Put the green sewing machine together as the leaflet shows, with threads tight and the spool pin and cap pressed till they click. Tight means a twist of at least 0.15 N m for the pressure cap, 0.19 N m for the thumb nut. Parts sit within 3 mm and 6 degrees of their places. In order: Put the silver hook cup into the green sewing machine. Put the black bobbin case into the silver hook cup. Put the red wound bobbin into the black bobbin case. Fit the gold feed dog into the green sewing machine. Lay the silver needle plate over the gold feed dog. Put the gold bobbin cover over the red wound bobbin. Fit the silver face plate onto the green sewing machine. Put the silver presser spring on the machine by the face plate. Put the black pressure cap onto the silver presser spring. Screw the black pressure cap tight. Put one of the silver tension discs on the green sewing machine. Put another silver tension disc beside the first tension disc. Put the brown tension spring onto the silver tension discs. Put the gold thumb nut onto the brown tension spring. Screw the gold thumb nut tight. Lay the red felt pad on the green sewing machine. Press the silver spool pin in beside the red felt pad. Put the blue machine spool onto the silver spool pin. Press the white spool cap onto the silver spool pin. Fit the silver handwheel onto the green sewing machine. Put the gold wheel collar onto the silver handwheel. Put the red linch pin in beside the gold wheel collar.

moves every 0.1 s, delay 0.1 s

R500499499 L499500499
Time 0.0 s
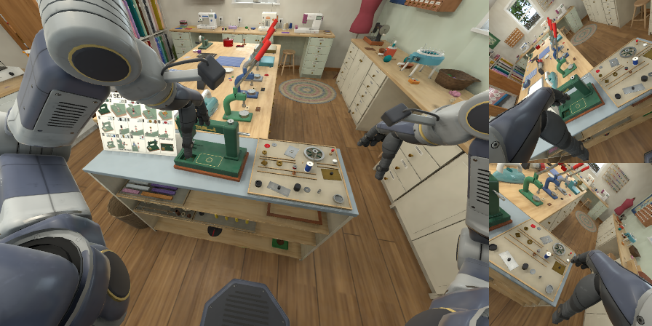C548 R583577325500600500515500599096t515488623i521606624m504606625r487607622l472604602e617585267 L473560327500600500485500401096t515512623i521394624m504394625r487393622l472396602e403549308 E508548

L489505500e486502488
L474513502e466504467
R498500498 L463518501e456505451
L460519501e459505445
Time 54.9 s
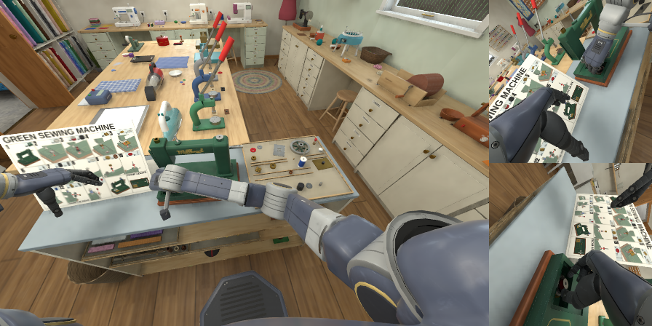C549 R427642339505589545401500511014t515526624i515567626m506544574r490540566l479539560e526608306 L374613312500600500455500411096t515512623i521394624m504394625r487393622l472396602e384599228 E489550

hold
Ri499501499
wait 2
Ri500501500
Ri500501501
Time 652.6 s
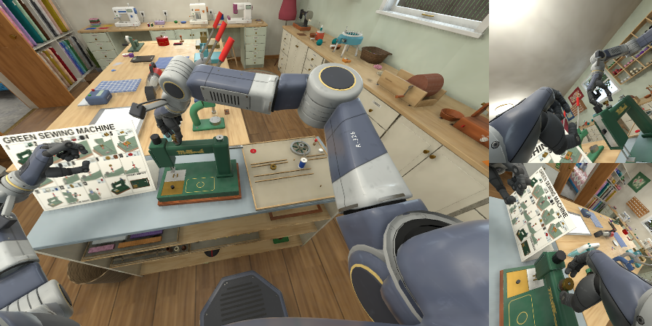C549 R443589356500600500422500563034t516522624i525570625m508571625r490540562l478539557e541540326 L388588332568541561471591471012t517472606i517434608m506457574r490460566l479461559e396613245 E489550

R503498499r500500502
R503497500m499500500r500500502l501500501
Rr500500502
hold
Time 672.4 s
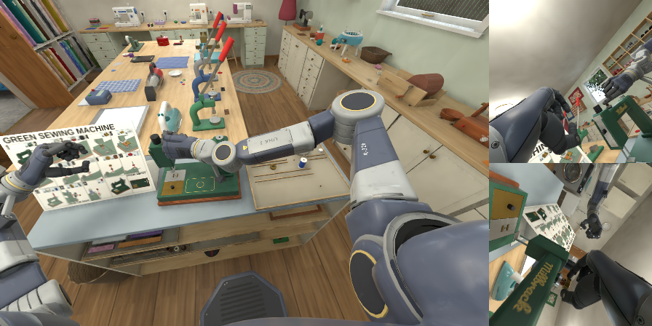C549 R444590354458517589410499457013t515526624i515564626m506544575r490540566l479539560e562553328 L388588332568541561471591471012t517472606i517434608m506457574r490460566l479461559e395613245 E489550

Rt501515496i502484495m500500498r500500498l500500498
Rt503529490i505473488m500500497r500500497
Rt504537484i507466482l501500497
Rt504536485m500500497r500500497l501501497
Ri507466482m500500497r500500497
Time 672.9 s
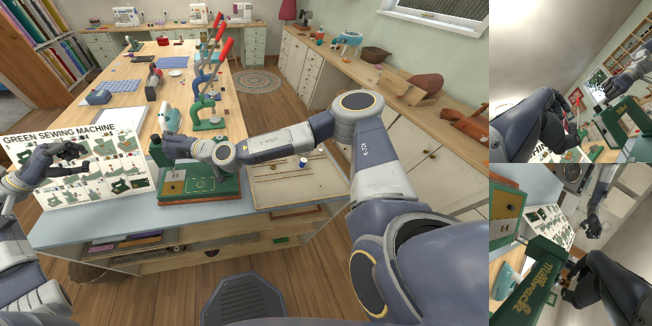C549 R444590354458517589410499457010t516528624i515561625m506544572r490540564l479539558e562553328 L388588332568541561471591471012t517472606i517434608m506457574r490460566l479461559e395613245 E489550

Rm500500497r500500497l500500498
Rm500500497r500500497l500500498
hold
Rm500500497r500501497l500501498
hold
R501500500500502500500m500500497r500501498l500501498
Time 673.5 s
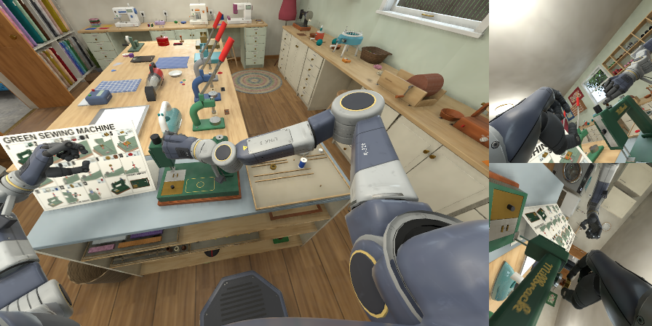C549 R444590354458517589410499457009t516528624i516561625m506544567r490540559l479540554e562553328 L388588332568541561471591471012t517472606i517434608m506457574r490460566l479461559e395613245 E489550

R500500500500506500500
R500500499500508500500m500500497r499501498l500501498e484492501
R500499500500509500500e484492501
R500500500500509500500e484496501
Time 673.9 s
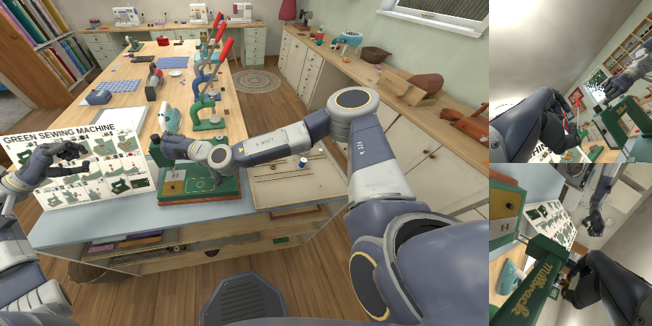C549 R444590354466517592406499465009t515528624i516561625m507544564r490542557l479541551e556550328 L388588332568541561471591471012t517472606i517434608m506457574r490460566l479461559e395612245 E489550

R500500500500510500500e482498500
R501500501500508500500e485499500
Re493499500
Rt505536484i507468483m500501500r500501500
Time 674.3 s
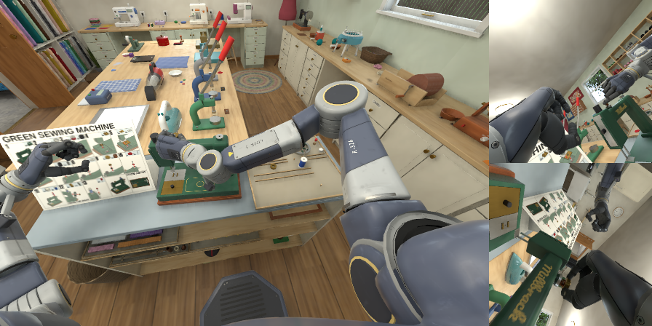C549 R443590354476518595403499476009t515528624i516560625m507544563r490542556l478542551e551549328 L388588332568541561471591471012t517472606i517434608m506457574r490460566l479461559e395612246 E489550

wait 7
Rt506540481i508464480
Rt506541480i508463479
hold
hold
R500499502500508500500
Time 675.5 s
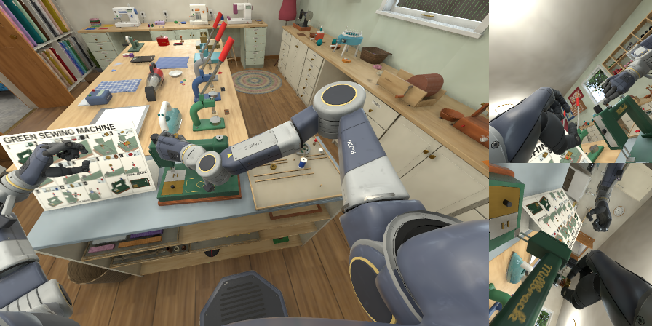C549 R443590354476518596403499476009t515528624i516560625m507545563r490543556l478542551e551549328 L388588332568541561471591471012t517472606i517434608m506457574r490460566l479461559e395613246 E489550

R498499502500515500500
R498499502500518500500
R499499504501518500500
R500500507501512500500t503531486i506470484
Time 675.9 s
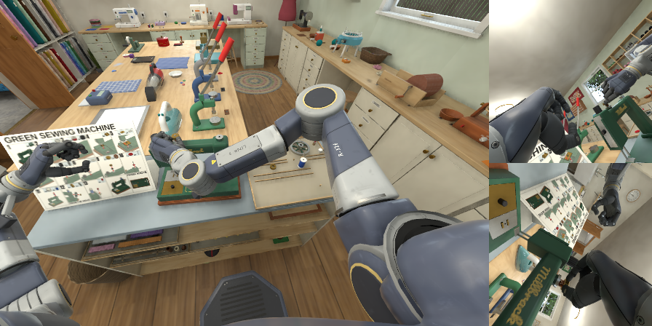C549 R443590353498518598400500498000t517535622i517554623m507545563r490543556l478542551e538551329 L388588333568541561471591471012t517472606i517434608m506457574r490460566l479461559e395613247 E489550

Rt501523490i504477488m500500501l500500501
Rt500519493i503483492m500500502r500500501
Rt499513496i502488495r500500502l500499502
Rt498508498i500493497m500499503r500499503l501499502
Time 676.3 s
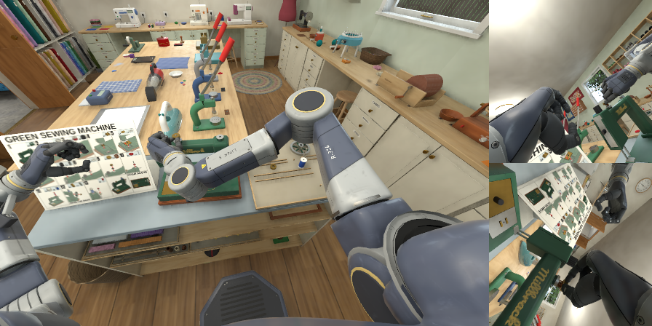C549 R442590353502517598400500502000t518535623i518554623m507545564r490542557l478541552e536552328 L388588333568541561471591471012t517472606i517434608m506457574r490460566l479461559e395613247 E489550

Rt498502499i499498499m500499503r500499503l501499502
Rt498499500i499500500m500499504r500499503l501499503
Rm500500503r500499503
Rm500500503l500499502
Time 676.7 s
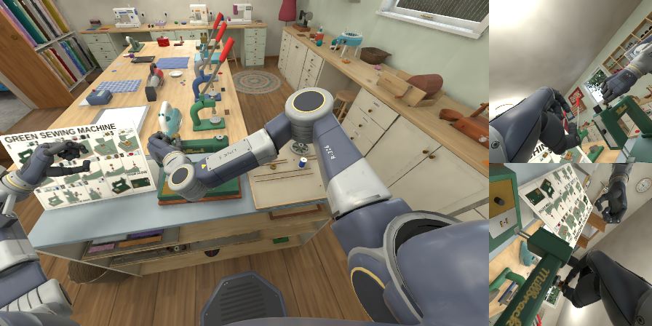C549 R443590353502517598400500502001t517533623i517554623m507544568r490541560l479540555e536552328 L388588333568541561471591471012t517472606i517434608m506457574r490460566l479461559e396612247 E489550

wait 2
Rt500501500
Rt501500500i500499500m500500499
Rt500498500i500502500
Rt500497500i500503500
Rt500495500i500505500
Rt499490501i499512501m500500501r500500501l500500501
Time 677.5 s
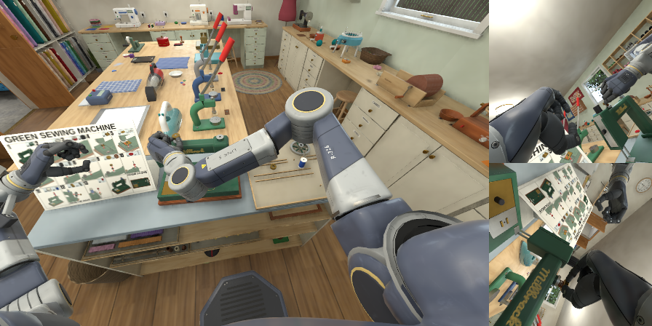C549 R443590353502517598400500502003t517532623i517556623m507544569r490541562l478539556e536552328 L388588333568541561471591471012t517472606i517434608m506457574r490460566l479461559e396612247 E489550

Rt498487502i498516502m500500502r500500502l500500502
Rt498489501i498516501m500499503
Rt499497501i499509501m499499503r500500502l500500502
Ri500501500m499500503r500500502
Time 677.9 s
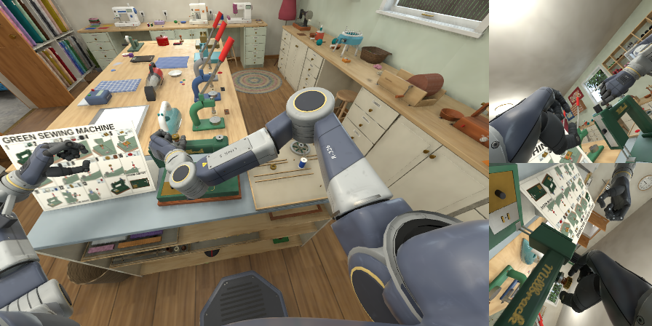C549 R443590354503517598400500503024t516519624i515573625m507543571r490541564l478539558e537552327 L388588332568541561471591471012t517472606i517434608m506457574r490460566l479461559e396612245 E489550

hold
Rl501500501
hold
hold
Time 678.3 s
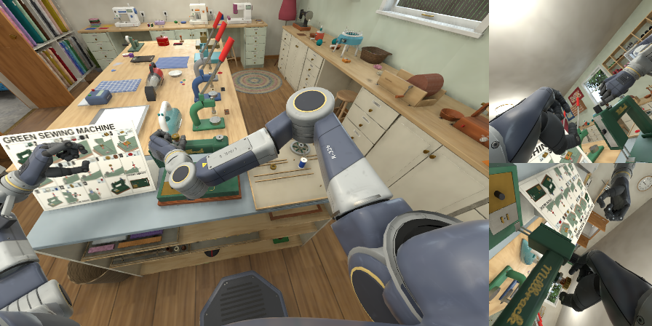C549 R443590354503517598400500503024t515520625i515574625m506543574r490541565l479539559e537552327 L388588332568541561471591471012t517472606i517434608m506457574r490460566l479461559e396613245 E489550

hold
hold
R501498495
R501496490e496496499
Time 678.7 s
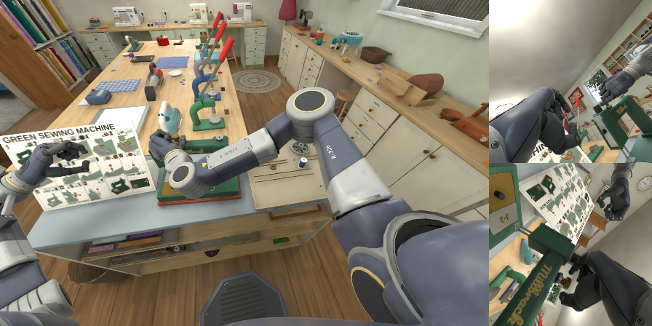C549 R443590354503517598400500503024t515520625i515574625m506543574r490541566l479539559e537552327 L388588332568541561471591471012t517472606i517434608m506457574r490460566l479461559e396613245 E489550

R502494485e495495498
R503493483499500500500e496496498
R507491484496502501500e500495499
R511488488492503501500
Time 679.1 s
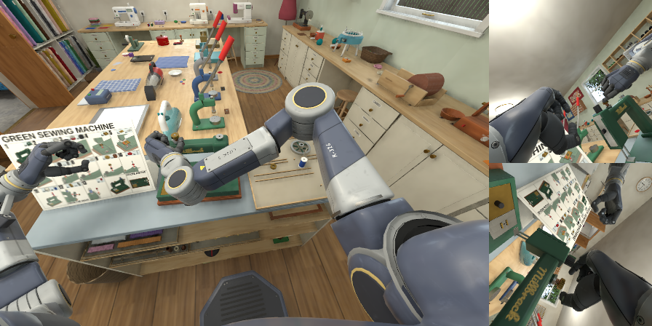C549 R444587348503519598400500503024t515520625i515574625m506543574r490541566l479539559e535549327 L388588332568541561471591471012t517472606i517434608m506457574r490460566l479461559e395612245 E489550

R514488492489504501500
R516488494488505501500
R515491496488505501500
R511494496491503500500
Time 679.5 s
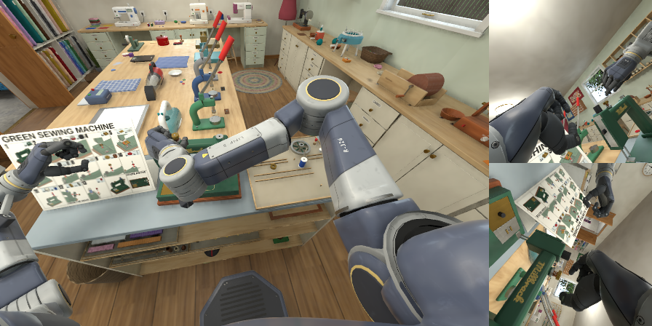C549 R450583344508535593400499509024t515520625i515574625m506543574r490541566l479539559e539546327 L388587332568541561471591471012t517472606i517434608m506457574r490460566l479461559e395612245 E489550

R507497497495502500500
hold
hold
hold
Rt500499500i500501501
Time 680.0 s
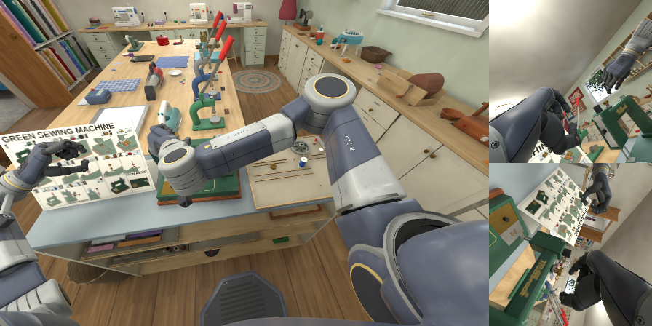C549 R452582344511541591401500512024t515520625i515574625m506543574r490541566l479539559e542545327 L388588332568541561471591471012t517472606i517434608m506457574r490460566l479461559e395612245 E489550

Rt500493501i500509502
Rt500481501i500519501
Rt500473499i500525498
Rt500475498i500522497
hold
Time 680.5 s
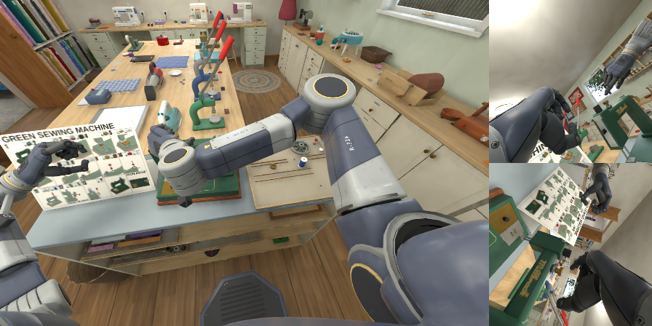C549 R452582344511541591401500512056t515499625i515597626m506543574r490541566l479539559e542545327 L388587332568541561471591471012t517472606i517434608m506457574r490460566l479461559e395612245 E489550

hold
hold
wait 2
R504498500499500500500t500511501i500488502
R508496502497501501500t500516501i500483500
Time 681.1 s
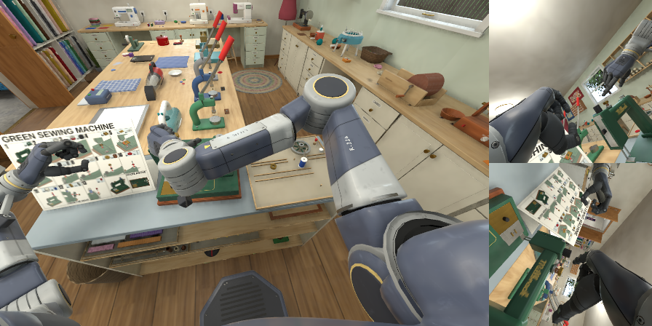C549 R452582344511541591401500512071t515488623i515606624m506543574r490541566l479539559e542545327 L388587332568541561471591471012t517472606i517434608m506457574r490460566l479461559e395612245 E489550

R513495505495503502500t500514499i500484497
R517494508493504502500t500510493i500488488e515495500
R521493511491506502500t500511486i501488484
R525492512489507502500t500510484i501490487
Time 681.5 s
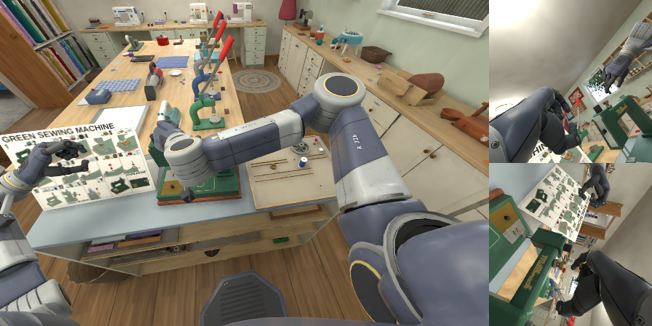C549 R458581347514549586401498517041t515507621i515583618m506543574r490541566l479539559e549544327 L388588332568541561471591471012t517472606i517434608m506457574r490460566l479461559e395612245 E489550

R529491513488507503500t501510488i501497493
R531490515487507503500t500505494i500498498
R532492516486508503500t500503499i500499500e531499496
R533495518486508504500t500502500i501495499e530501495
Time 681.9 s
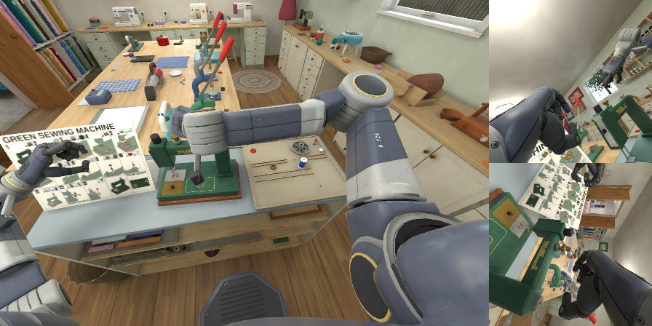C549 R470578353520565573404499528027t516518606i516576607m506543574r490541566l479539559e563544326 L388588332568541561471591471012t517472606i517434608m506457574r490460566l479461559e395613245 E489550

R531503522486508505500t500501500i500499500
R529510527486507506500
R529513529487507506500
R530513528487507506500
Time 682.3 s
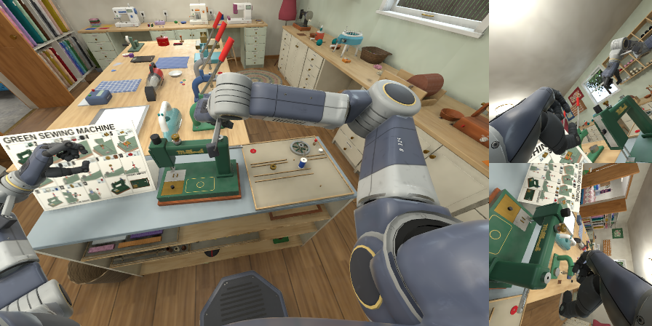C549 R481580361522579557407499538025t516519607i516574607m506543574r490541566l479539559e572548325 L388588332568541561471591471012t517472606i517434608m506457574r490460566l479461559e395613245 E489550

R532513528487507507500e521516493
R533514530487507507500e519516493
R532515530487507507500e514517494
R530516529487506506500
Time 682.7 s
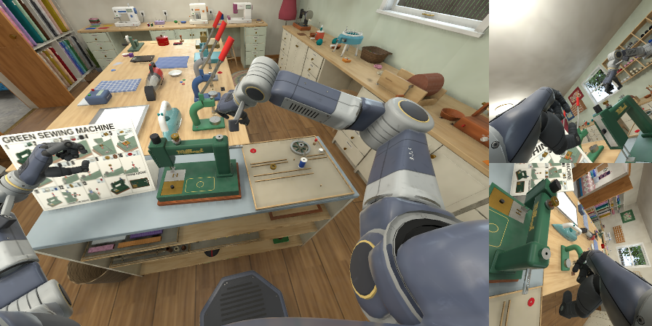C549 R496588375518592535413498549025t516519606i516575607m506543574r490541566l479539559e583558321 L388588332568541561471591471012t517472606i517434608m506457574r490460566l479461559e395613245 E489550

R525522528489505506500
R518530525491505505500
R515538521493504504500
R512542518494503505500e498523498
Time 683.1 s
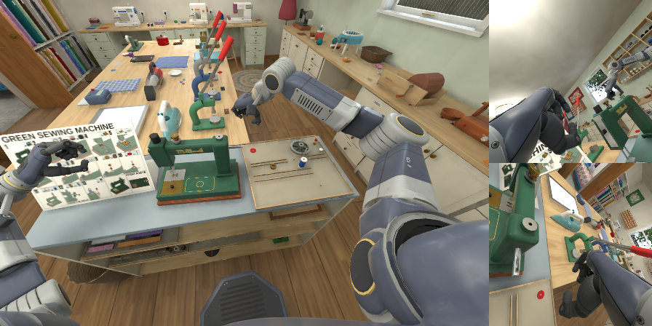C549 R506599386512598518417500556025t516519606i516575607m506543574r490541566l479539559e584567320 L388587332568541561471591471012t517472606i517434608m506457574r490460566l479461559e395612245 E489550

R511544518494503505500
R510544520494503504500
R510544519495503504500
R511543518495503504500
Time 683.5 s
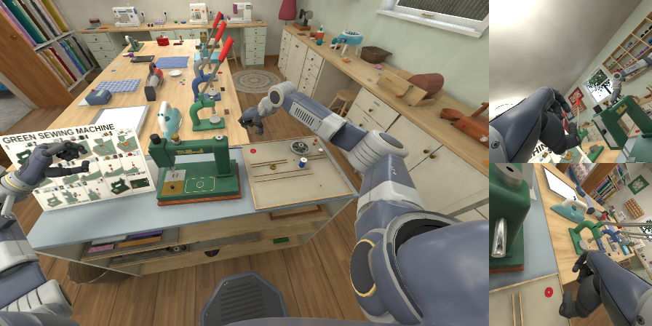C549 R510619395506600508420500559025t516519606i516575607m506543574r490541566l479539559e580578320 L388588332568541561471591471012t517472606i517434608m506457574r490460566l479461559e395613245 E489550

R510545515495503504500
R509545513496503504500e482517501
R506541506497502502500e486514500
R503535500e490514498
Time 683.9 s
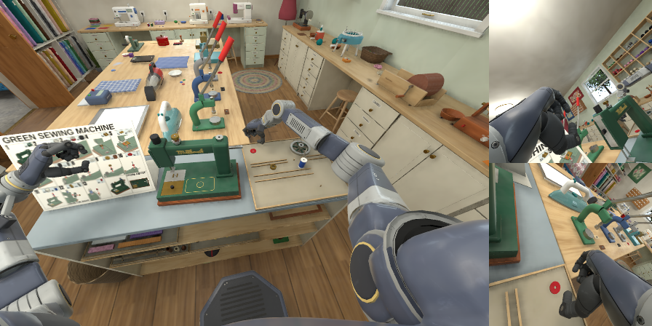C549 R513637401501600501422500562025t516519606i516575607m506543574r490541566l479539559e575584320 L388588332568541561471591471012t517472606i517434608m506457574r490460566l479461559e395613245 E489550

R501527498
R501519499
R501512499
R500506500
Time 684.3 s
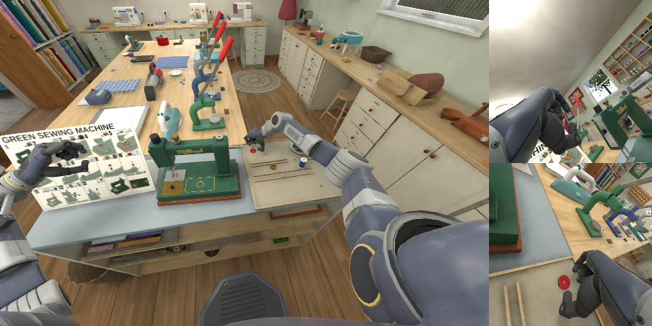C549 R514649401500600499422501563025t516519606i516575607m506543574r490541566l479539559e571589319 L388588332568541561471591471012t517472606i517434608m506457574r490460566l479461559e395612245 E489550

R500502500
hold
hold
hold
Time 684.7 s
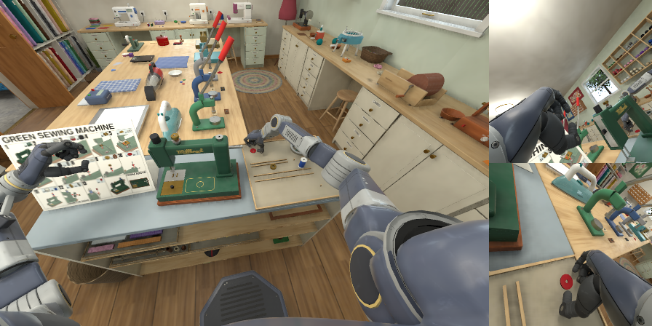C549 R514651401500600500422501563025t516519606i516575607m506543574r490541566l479539559e570590319 L388588332568541561471591471012t517472606i517434608m506457574r490460566l479461559e395612245 E489550

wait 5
R500499499
hold
hold
hold
R500502499
R500506499
R499506499
R499504499
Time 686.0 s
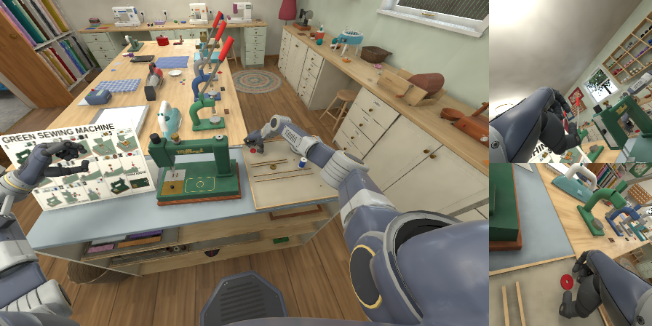C549 R513653402500600500422501563025t516519606i516575607m506543574r490541566l479539559e569591319 L388588332568541561471591471012t517472606i517434608m506457574r490460566l479461559e395612245 E489550

R500503499
R500502499
hold
hold
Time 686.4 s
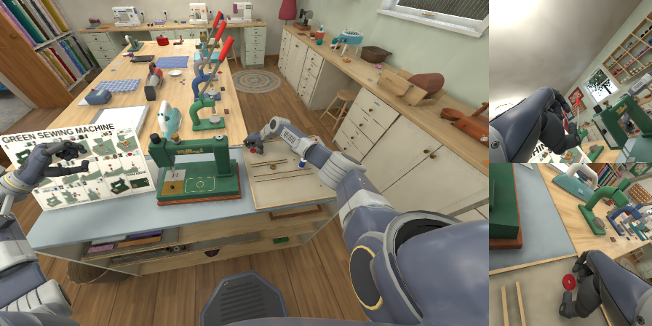C549 R513655402500600500422501563025t516519606i516575607m506543574r490541566l479539559e568591319 L388588332568541561471591471012t517472606i517434608m506457574r490460566l479461559e395612245 E489550

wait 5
R502499499
R503499500
R502500499
hold
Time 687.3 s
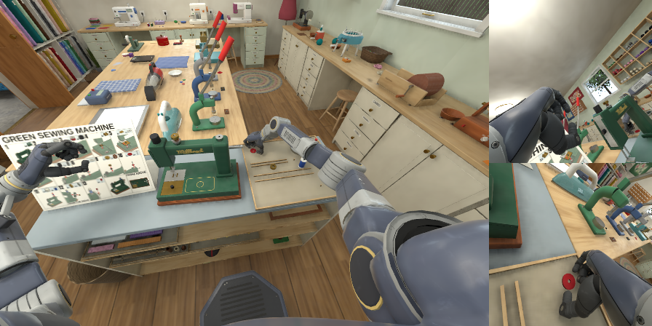C549 R513655402500600500422501563025t516519606i516575607m506543574r490541566l479539559e568591319 L388588332568541561471591471012t517472606i517434608m506457574r490460566l479461559e395612245 E489550

hold
R502500499
hold
hold
hold
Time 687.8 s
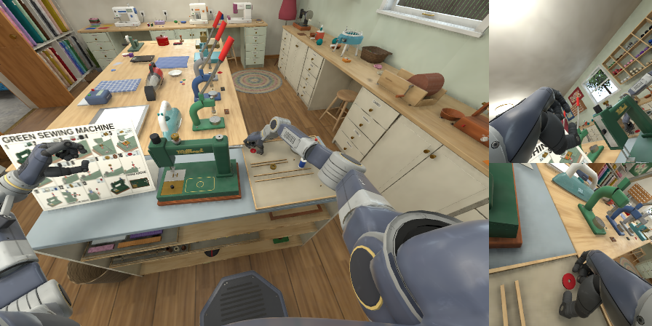C549 R513655402500600500422500563025t516519606i516575607m506543574r490541566l479539559e568591319 L388588332568541561471591471012t517472606i517434608m506457574r490460566l479461559e395612245 E489550

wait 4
Rt501504500i501495501
hold
hold
R501501498t500502500i500495500
Ri500495500
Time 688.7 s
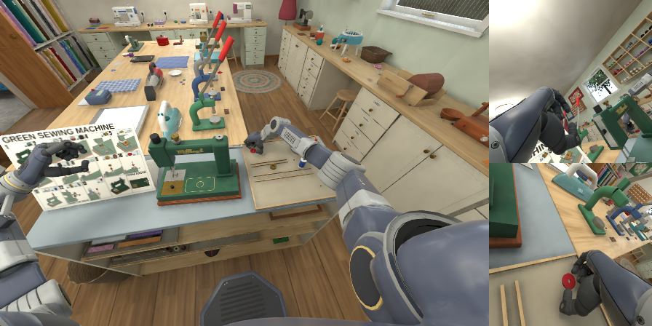C549 R513655402500600500422500563018t517523606i517569608m506543574r490541566l479539559e568591319 L388588332568541561471591471012t517472606i517434608m506457574r490460566l479461559e395612245 E489550

Rt500502500i500495500
Rt501503500i501495500
Rt500501500i500500501
Rt500502499i500498499
Rt500503498i500496498m500500497r500500497l500500498
